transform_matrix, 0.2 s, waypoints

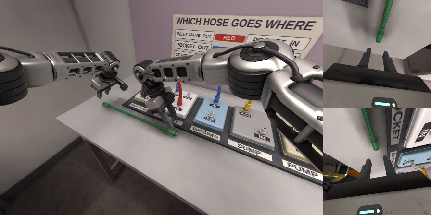R 456 -43 928, -26 -46 -85, 87 -49 0, 34. L 644 293 931, 26 46 -85, -87 49 0, 35. Base. Head 0 39. Camera 125 0 1264, 78 0 -63, 0 -100 0
right matrix: 0.418 0.872 -0.256 0.456 0.742 -0.490 -0.458 -0.043 -0.524 0.001 -0.851 0.928; gripper: 0.034
left matrix: -0.421 -0.869 0.259 0.644 -0.736 0.494 0.463 0.293 -0.530 0.004 -0.848 0.931; gripper: 0.035
base: 0.000 0.000 0.000
head: -0.001 0.682

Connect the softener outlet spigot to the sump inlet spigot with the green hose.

right matrix: 0.418 0.870 -0.262 0.459 0.740 -0.493 -0.457 -0.041 -0.527 -0.003 -0.850 0.903
left matrix: -0.410 -0.877 0.251 0.643 -0.747 0.481 0.459 0.293 -0.524 0.001 -0.852 0.905
